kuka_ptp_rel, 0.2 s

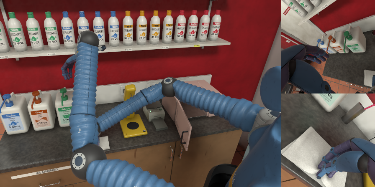R joints 89 20 -114 75 60 -77 112, 881 -119 884, -3 3 -100, 69 -72 -4, 4, tips 14 28 144, 23 45 142, 6 50 143, -10 42 138. L joints 86 3 -45 71 34 -105 42, 874 -70 1376, 0 0 -100, -100 0 0, 116, tips 15 27 139, 23 -111 142, 6 -111 142, -10 -112 137. Torso joints 475. Camera 176 569 1821, 42 -76 -50, -87 -49 3

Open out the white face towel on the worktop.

R: PTP_REL {A1 -0.11, A2 -0.04, A3 0.00, A4 -0.16, A5 -0.06, A6 0.09, A7 -0.05}
R: GRIP(0.0)
